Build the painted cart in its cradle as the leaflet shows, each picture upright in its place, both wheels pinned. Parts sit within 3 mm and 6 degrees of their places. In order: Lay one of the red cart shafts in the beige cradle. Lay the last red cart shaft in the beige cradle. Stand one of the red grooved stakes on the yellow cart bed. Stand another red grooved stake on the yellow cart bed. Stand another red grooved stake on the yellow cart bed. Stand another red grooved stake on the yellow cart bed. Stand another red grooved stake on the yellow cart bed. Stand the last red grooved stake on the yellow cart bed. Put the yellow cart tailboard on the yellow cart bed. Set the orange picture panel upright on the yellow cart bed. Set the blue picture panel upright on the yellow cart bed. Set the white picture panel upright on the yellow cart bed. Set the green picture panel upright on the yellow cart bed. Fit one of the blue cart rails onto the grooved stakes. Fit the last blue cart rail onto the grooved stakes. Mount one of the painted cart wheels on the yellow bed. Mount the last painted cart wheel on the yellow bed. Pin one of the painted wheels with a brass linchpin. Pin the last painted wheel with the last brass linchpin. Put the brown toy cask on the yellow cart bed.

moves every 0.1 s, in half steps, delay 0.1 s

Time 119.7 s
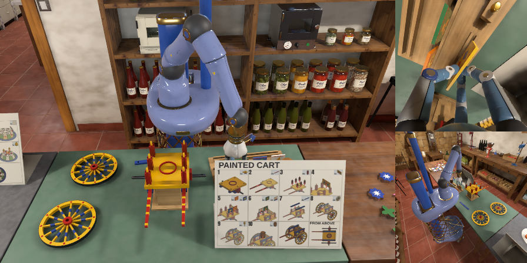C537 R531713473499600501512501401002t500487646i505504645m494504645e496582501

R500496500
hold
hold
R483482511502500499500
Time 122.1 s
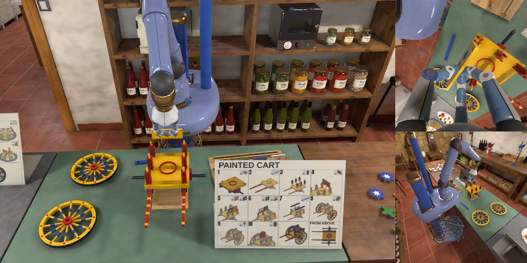C537 R468665471494593535502535406001t500487646i505504645m494504645e462565519

R500500500498500501500
hold
hold
R499508498503502501500
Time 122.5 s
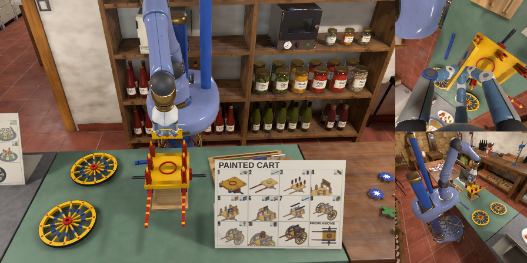C537 R468665471493594534501535406001t500487646i505504645m494504645e463564519

R499518498506502501500
R498520497508502502500
R498518497507502500500
R499514498504502500500
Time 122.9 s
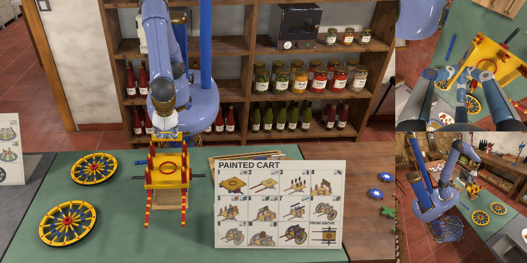C537 R467669470493592539500539408001t500487646i505504645m494504645e462567514

R499510498
R499508498500502500500
R500506496500504500500
R500506496500506500500
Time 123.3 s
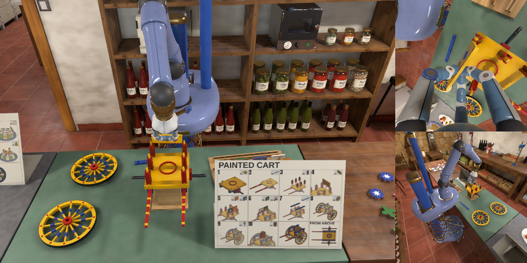C537 R467671470494591540498540408001t500487646i505504645m494504645e461568512

R501504494500506500500
R502502496
R502502499499500498500
R500502500500496496500
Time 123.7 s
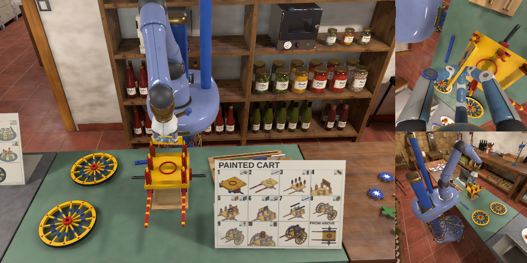C537 R468672469495591540496540408001t500487646i505504645m494504645e461569511

R499502498500492496500
R501502497500492496500
R500500500495494496500
R498498508485496498500
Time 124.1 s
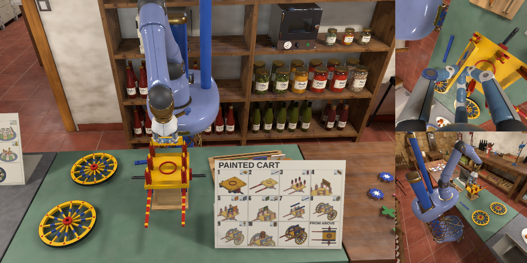C537 R468673468496592539502539408001t500487646i505504645m494504645e460568512

R498498515473500498500
R498500520467502497500
R497502521465502496500
R497504518469500496500
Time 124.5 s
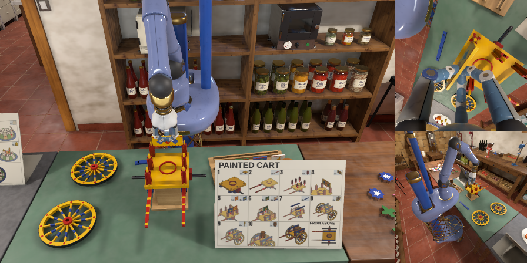C537 R467673472498599514502514401001t500487646i505504645m494504645e463562526

R499504513476500499500
R499502506
R501500502496500500500
R500500500
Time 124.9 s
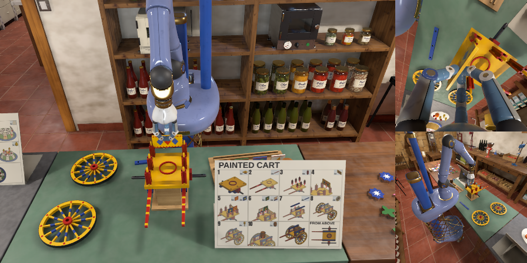C537 R467674473498600506502506400001t500487646i505504645m494504645e465559533

hold
R500504500
R500524500
R500544500
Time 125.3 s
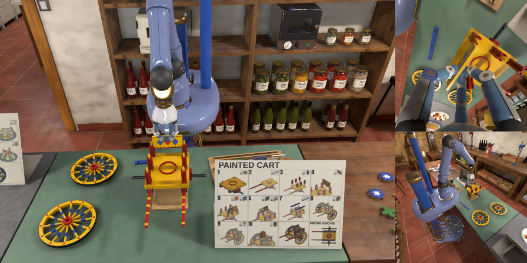C537 R467676473498600506502506400001t500487646i505504645m494504645e464560531

R499552498
R501546497
R499526498
R500508500
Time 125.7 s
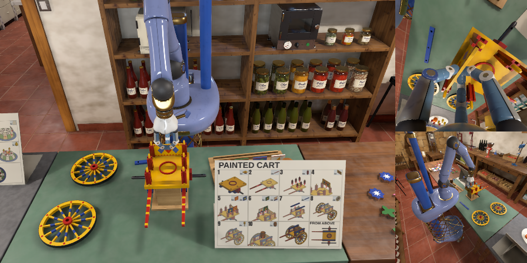C537 R467685473498600506502506400001t500487646i505504645m494504645e463562524

hold
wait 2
Rt500510495i488492492m512492492
Rt500504499i496497498m504497498
Rt500499500i501500500m499500500
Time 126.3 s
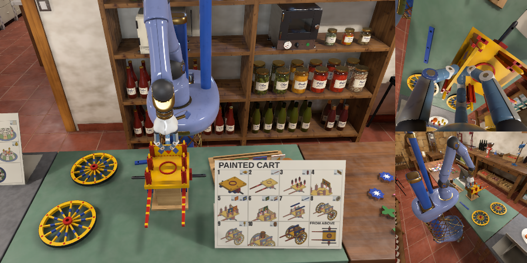C537 R467685473498600506502506400002t500487646i505504646m494504645e463562525

Rt500499500i501501500m499501500
Rt500498499i502501499m499501499
Rt500498499m498501499
Rt500495500i506503500m494503500
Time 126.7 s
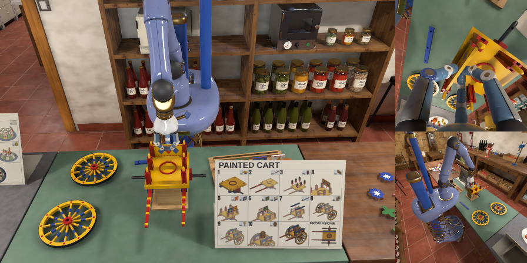C537 R467685473498600506502506400007t500484646i507505645m492505645e463562524

Rt500493500i510505501m492504501
Ri510505501m492504501
Rt500499500i507503501m494503501
R501496502
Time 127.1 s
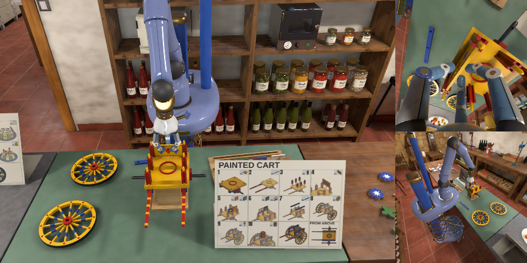C537 R467685473498600506502506400024t500478646i516510646m484510646e463562524

R506478510
R515460524
R532462555499498498500
R552480583499496498500
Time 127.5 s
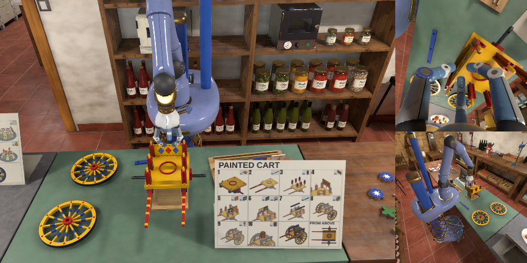C537 R472678481498600505503505400025t500479646i517510646m482510646e466559534

R570498586499496498500
R580512575499496498500
R587528556499494498500
R594540538499494498500
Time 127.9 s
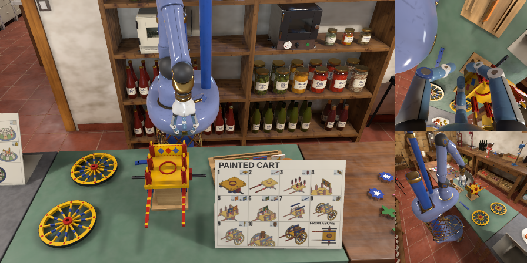C537 R488681494498600503506503400025t500479646i517510646m482510646e471557543

R597550515501494497500
R598554498500496496500
R597556482498496497500
R593558475498496497500
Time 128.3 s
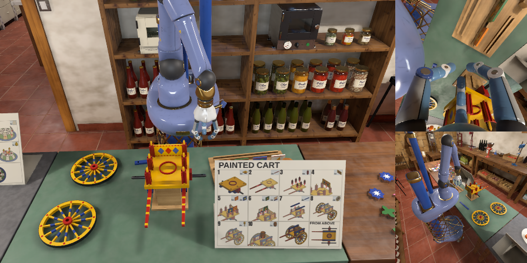C537 R508692494498600502509503400025t500479646i517510646m482510646e476562525

R581568475
R564578478498498497500
R541574486
R519560493
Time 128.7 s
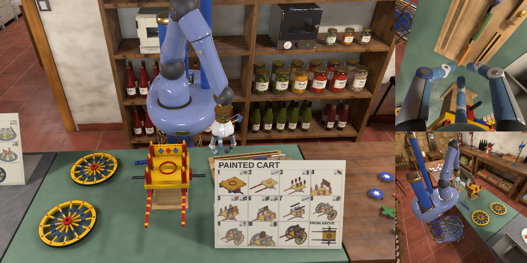C537 R521707489499600502511502401025t500479646i518510646m482510646e489572509

R505534497
hold
hold
hold
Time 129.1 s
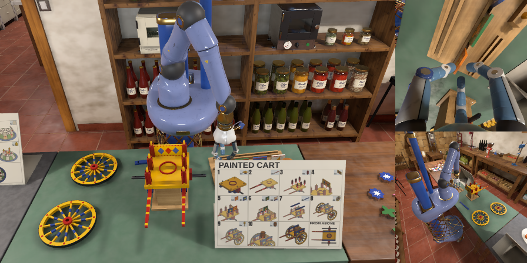C537 R522711488500600501511502401025t500479646i517510646m482510646e492575507

R497518499
R494532499
R499534498500498500500
R499526498
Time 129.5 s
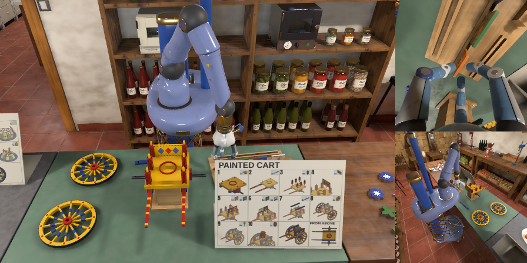C537 R521716488499600502512502401025t500479646i517510646m482510646e495578504

R499520498
R500514500
R501508502
hold
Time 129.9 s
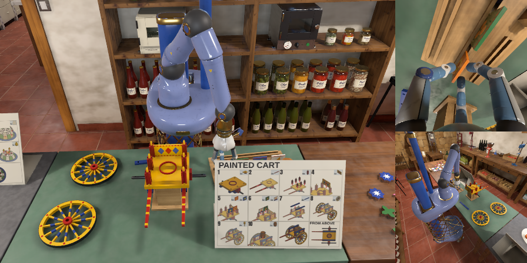C537 R522720488500600501512502401025t500479646i517510646m482510646e498581503

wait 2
Rt500502500i498499500m501499500
Rt500504500i496498500m503498500
hold
Rt500504500i496498500m504498500
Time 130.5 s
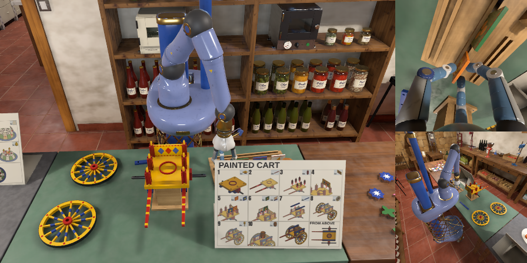C537 R521720488500600501512501401018t500483646i514509646m484509646e498581503

Rt500504500i496497500m504498500
Rt500504500i496497500
Rt500504500i496497500m504498500
Rt500504500i496497500m504498500
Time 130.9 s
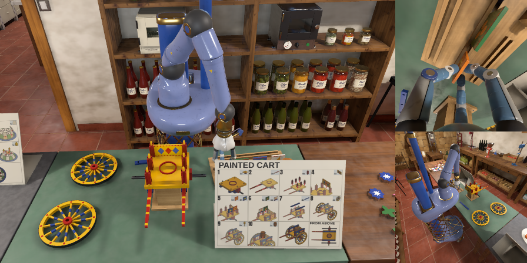C537 R521720488500600501512501401011t500486646i511506647m488507646e498581503

Rt500499500i500500499
R499500498i501500499m504497500
Rm504497500
Ri501500500m504497500
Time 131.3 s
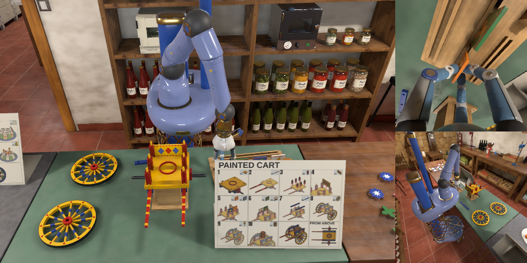C537 R521720488500600501512501401009t500485647i511506646m491505647e498581503

R500498500t500504499i497498499m503498498
R500488500t500510495i489494494m509494493
R500474500t500515492i483490489m515491488
R502464499t500515492m514489489
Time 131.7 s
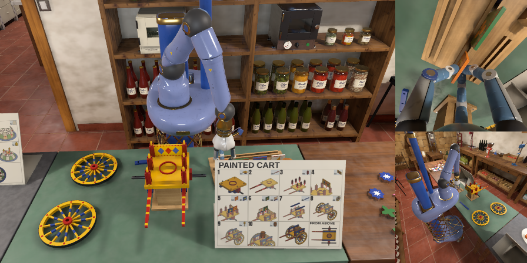C537 R521717488499600501512501401003t500487646i507505644m495505645e496579504

R503464501i485491490
R502476499
Rm515490489
hold
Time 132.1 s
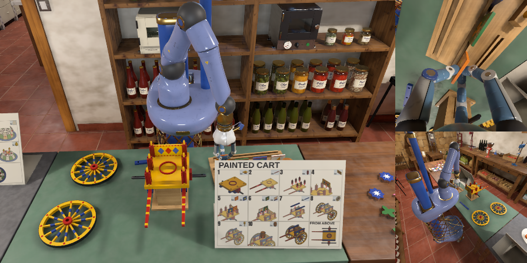C537 R522712488499600501512501401002t500488646i506504644m495504645e493576506

hold
R492486495501492502500e481496496
R484474489503482505500e465490496
R478466483504472507500e458490498
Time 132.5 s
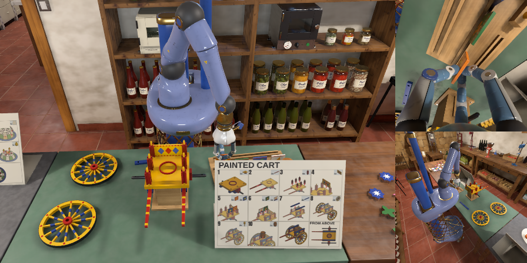C537 R520709487498600502518503402002t500488646i506505644m495504645e489575506

R477464482504468507500
R471460480506466506500
R468456480507464507500
R467454478507464507500
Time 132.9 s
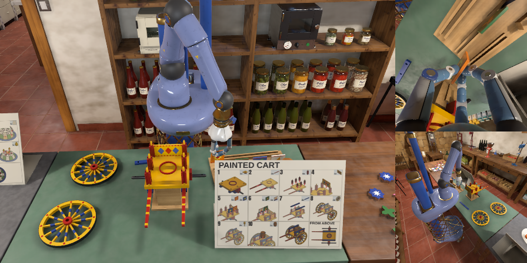C537 R514701483492600505542508409002t500488646i506505644m495504645e480572507

R470456479507464507500
R472456478507464507500
R473458477507464507500
R473460479507464507500
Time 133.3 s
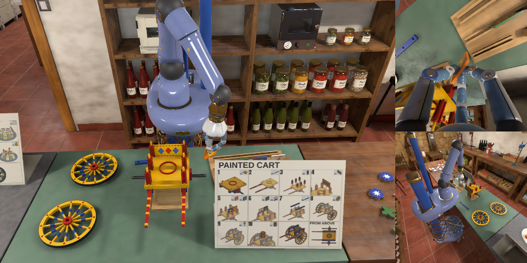C537 R507690478485599507566515427002t500488646i506505644m495504645e474569510

R471458480507466507500
R471456480507466507500
R471454480507464507500
R471454480509464506500
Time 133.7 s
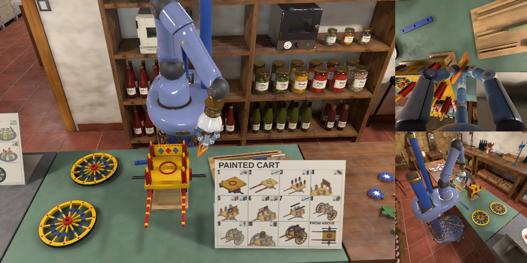C537 R501682474480598507581521445002t500488646i506505644m495504645e470567514

R471454480510466508500
R471454480510466508500
R470454479511464507500
R472454478511464507500
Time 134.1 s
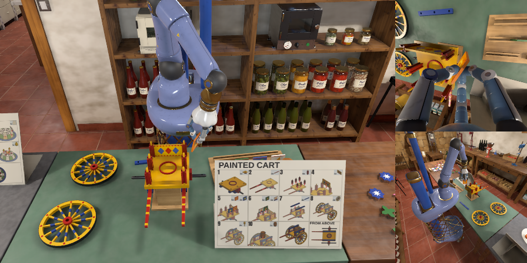C537 R494671470473596509592529472002t500488646i506505644m495504645e468565517

R472456478511466507500
R472458478511468507500
R474464481510470505500
R480490487508476505500
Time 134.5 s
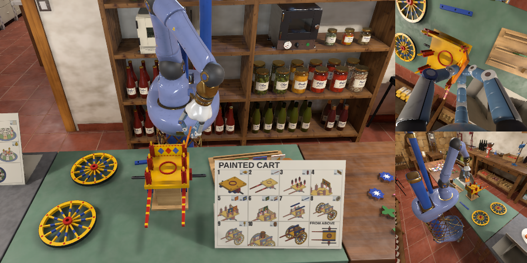C537 R489663466468594509594533494002t500488646i506505644m495504645e466565518

R486514492505486504500
R492518495502494503500
hold
hold
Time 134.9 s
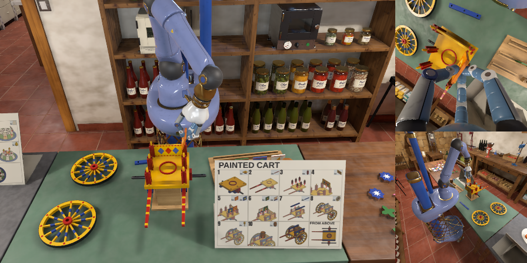C537 R487665465465593509594535501002t500488646i506505644m495504645e465566516

hold
R502510499501498502500e496506486
R502520499501496506500e498514475
R502520499503496508500
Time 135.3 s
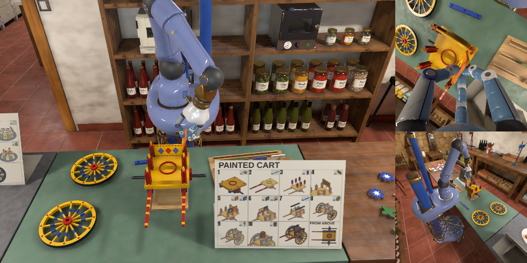C537 R487667465463593509593537503002t500488646i506505644m495504645e465567513

R503516501501498509500
R503512501500498504500
R503512501501496502500
R504510502500494500500
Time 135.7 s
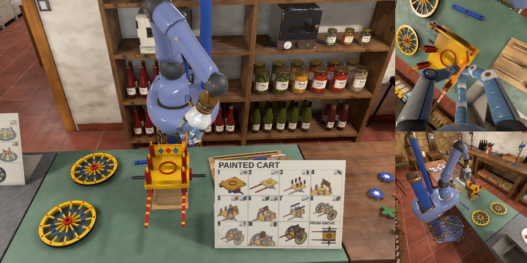C537 R487670465459591510591540506002t500488646i506505644m495504645e466569510

R505508504500492500500
R507504503500490500500
R506504501497490499500
hold
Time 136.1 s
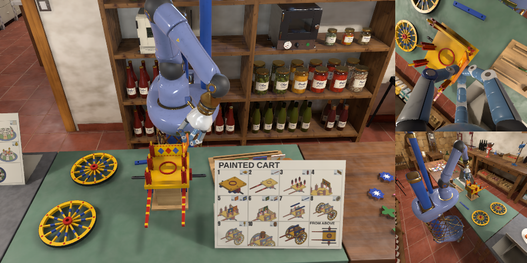C537 R488672465459591506591540511002t500488646i506505644m495504645e467569510

R502502499494502499500
R502502499493508500500
R500500500493514500500
R501500502493514497500
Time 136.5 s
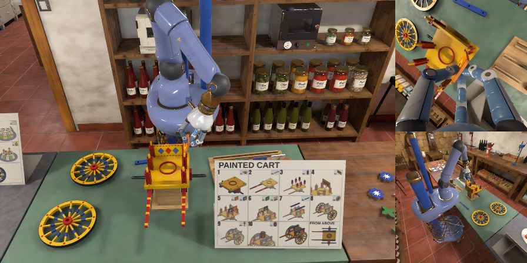C537 R489672465459591504591540505002t500488646i506505644m495504645e467569511

R501500502494512494500
R492500503498506485500
R484500501500500474500
R478502499500496467500
